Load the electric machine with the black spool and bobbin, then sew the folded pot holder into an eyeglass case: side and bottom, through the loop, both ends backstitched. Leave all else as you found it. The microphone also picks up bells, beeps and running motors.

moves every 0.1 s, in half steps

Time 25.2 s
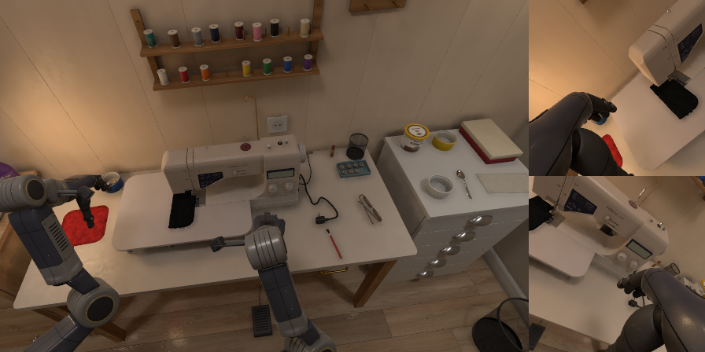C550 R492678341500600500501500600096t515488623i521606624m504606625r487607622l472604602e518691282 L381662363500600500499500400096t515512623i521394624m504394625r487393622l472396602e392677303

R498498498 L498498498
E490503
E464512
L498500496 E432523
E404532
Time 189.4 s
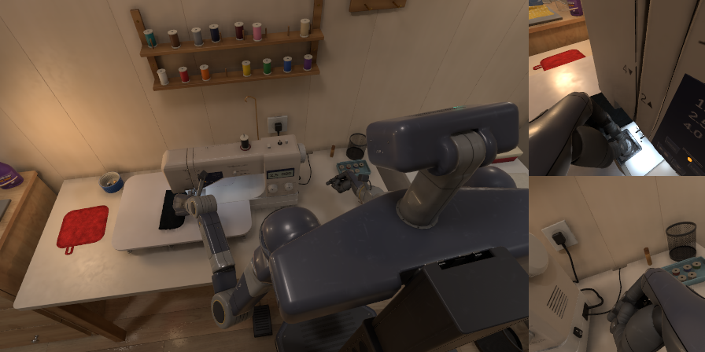C550 R552720423419555522526500597000t522545581i517548624m506544575r490540566l478538559e613715315 L421729412507585552599501487000t515458624i517448625m506456572r490460563l479461557e470710310

L503498507t501489496m500500497r500500497l501499498
L502498502m500500497r500500497l500500498
Lm500500497r500500497l500500498
Lm500500497r500500497l500500498
Lm500500497r500499497l500499498
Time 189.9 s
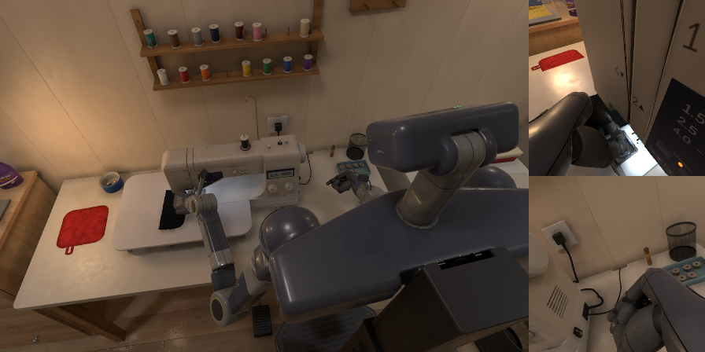C550 R552720423419555522526500597000t522545581i517548624m506544575r490540566l478538559e613715315 L421729413507585552599501487000t515458624i517448625m506456567r490460559l479460554e469709311

Lm500500497l500499498
L502500498m500500497
L502502498m500499498r500499499l500499499
L500504498l500499499
L500506498m500499499r499499499
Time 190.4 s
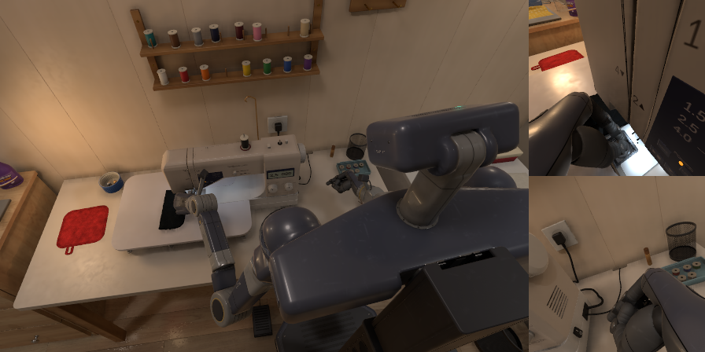C550 R553720422419555522526500597000t522545581i517548624m506544575r490540566l478538559e613715315 L421729413506585553599501487000t515458624i517448625m506455563r490459557l478458551e470709311

L502498498r499499499
Lr500498499
hold
Lr500499500
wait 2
L500500500
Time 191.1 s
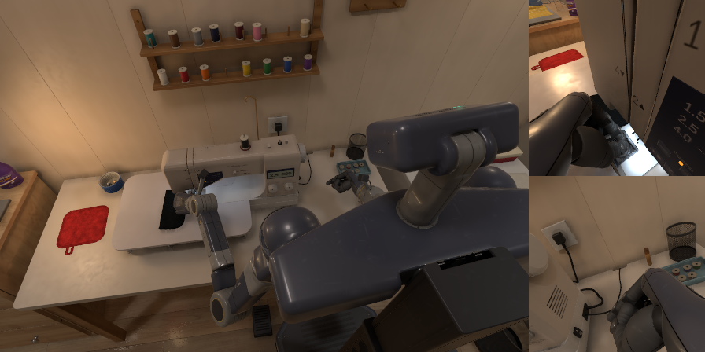C550 R552720423419555522526500597000t522545581i517548624m506544575r490540566l478538559e613715315 L421729413507585553599501487000t515458624i517448625m506455563r490457556l478458551e469709311

L500506500
L502510498
L502514498
L502516500
L502518500
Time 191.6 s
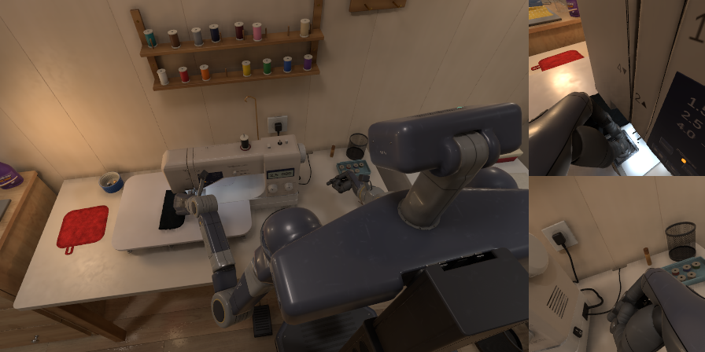C550 R553720422419554522526500597000t522545581i517548624m506544575r490540566l478538559e613715315 L421729413506584553599501487000t516457624i517448626m506455563r490457556l478458551e470709310

L502520500
hold
L502522502
L502522500
L502522498
L502522498
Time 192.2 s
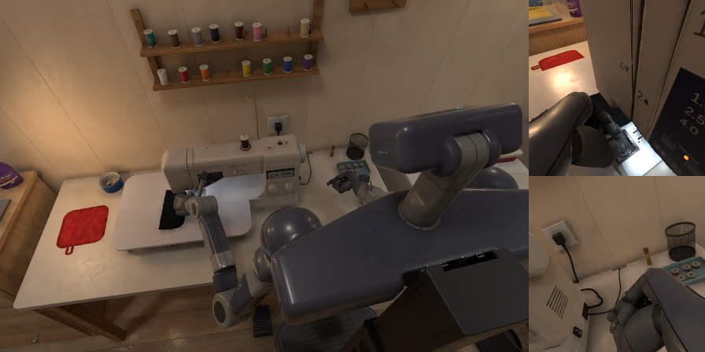C550 R553720422419554522526500597000t522545581i517548624m506544575r490540566l478538559e613715315 L421729412506584554599502487000t517457624i517448626m506455563r490457556l478458551e471710310

L503522497
hold
L501522494
hold
L502522492
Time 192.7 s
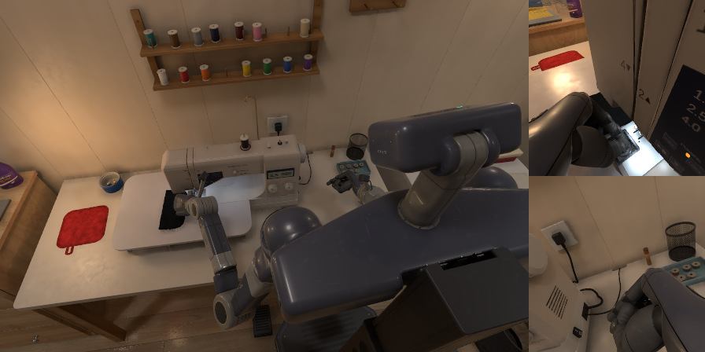C550 R553720422419554522526500597000t522545581i517548624m506544575r490540566l478538559e613715315 L421729412506584554599502486000t518457624i518448626m506455562r490457556l478458551e471710310

L502522490
L502524490
L502524490
L502522490
L502522490
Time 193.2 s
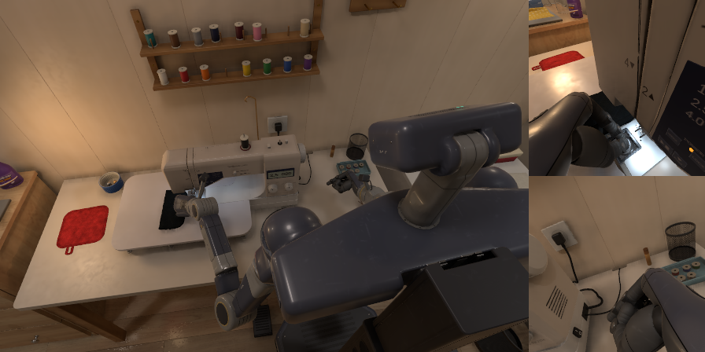C550 R553720423419554522526500597000t522545581i517548624m506544575r490540566l478538559e613715315 L422729411506584554599502486000t518457624i518448626m506455562r490457556l478458551e472711309

L502522490
hold
hold
L499502496498500498500
L501502494495498497500t498493497i501508496m500500502r500501501l500501501
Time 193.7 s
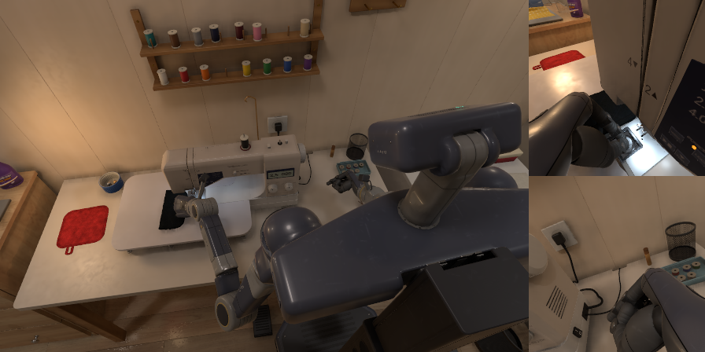C550 R553720423419555522526500597000t522545581i517548624m506544575r490540566l478538559e613715315 L422729410506584554599502486000t517457624i517448626m506455562r490457556l478458551e472711308

L501496494t498502499i499499499m500501506r500501502
L503488495t498511500i498490500m500502510r500503506l501502504
L504482491t499512501i498489501m500501508r500502506l501502507
L503482484i498491500m500500505
L504484482i499496500m500500502r500500502
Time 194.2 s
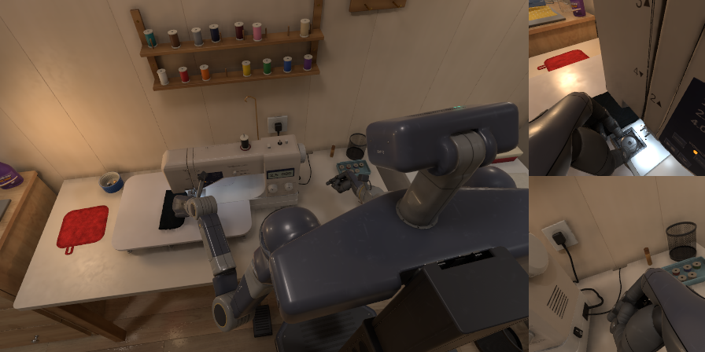C550 R552720423419555522526500597000t522545581i517548624m506544575r490540566l478538559e613715315 L422727409506585552599500487005t515468624i516438626m506457573r490460562l479461557e471710308

L503486484t500502500r500500502l500500502
L504490491r500500502
Lr500500502
Lr500500502
Lr500500501
hold
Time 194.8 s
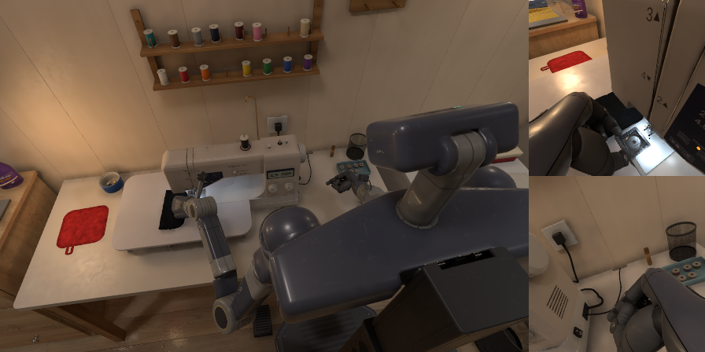C550 R552720423419555522526500597000t522545581i517548624m506544575r490540566l478538559e613715315 L422725406506585552599500487009t515471624i515436625m506457574r490460566l479461560e472710307

Re513502505
Re525504509
Re526504512
Re526502512
Re526502512
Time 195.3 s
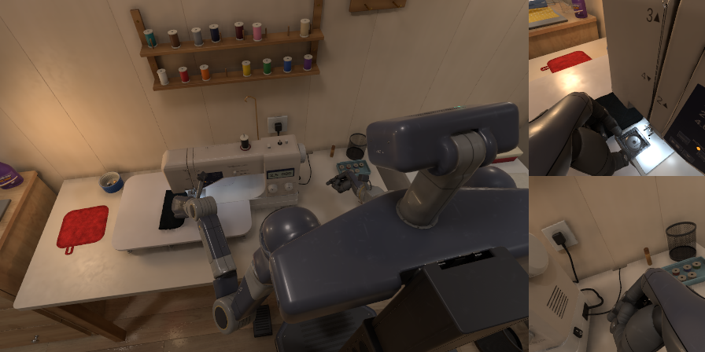C550 R552720423419555522526500597000t522545581i517548624m506544575r490540566l478538559e618715317 L422725406506585552599500487009t515471624i515436625m506457574r490460566l479461560e472710307

Re526502512 L500500498
Re524502513
Re524500513
R507494497502504500500 L503494497
R517488498503508505500 L503490495
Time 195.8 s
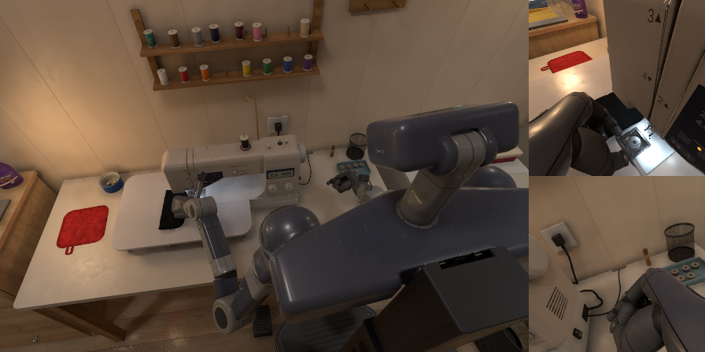C550 R553719423419554523527500596000t522545581i517548624m506544575r490540566l478538559e624715319 L422724406506585552599500487009t515471624i515436625m506457574r490460566l479461560e472710307

R527482498503514507500 L504486493
R529478498505516507500e507490479 L504484491
R533476499507518508500 L506482491
R539474498507518508500 L506478491
R546472498507520508500 L504476491
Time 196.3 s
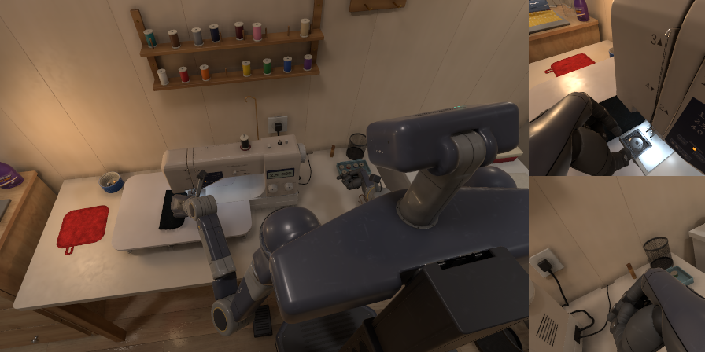C550 R563712423421547539543498590000t522545581i517548624m506544575r490540566l478538559e625712312 L423720404506585552599501487009t515471624i515436625m506457574r490460566l479461560e471709306

R548474496506524510500 L504476489
R552474497506526510500 L507476487
R558474498508526510500 L507476487
R560476499508526512500 L507474487
R560480499508524512500 L507474487
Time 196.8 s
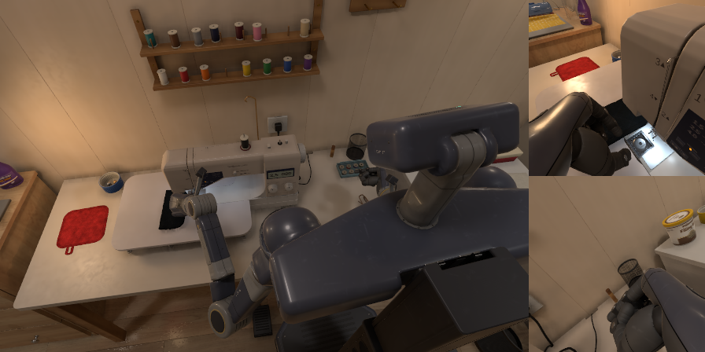C550 R578705424429536560564498577000t522545581i517548624m506544575r490540566l478538559e619706300 L425713401506585553599500487009t515471624i515436625m506457574r490460566l479461560e469708304

R559484501508524510500 L506476489
R559484501507522508500 L506478491
R557486500507520508500 L506480491
R553490501507518508500 L506482491
R547492502505518507500 L506484493
